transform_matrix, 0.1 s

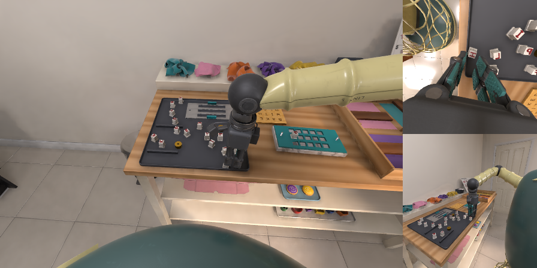R 460 58 904, 0 0 -100, 99 12 0, 24. Camera 124 30 1354, 63 26 -73, 37 -93 0
matrix: -0.120 0.993 -0.001 0.460 0.993 0.120 0.003 0.058 0.003 -0.001 -1.000 0.904; gripper: 0.024

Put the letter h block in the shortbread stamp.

matrix: -0.113 0.994 -0.001 0.461 0.994 0.113 0.003 0.061 0.003 -0.001 -1.000 0.893
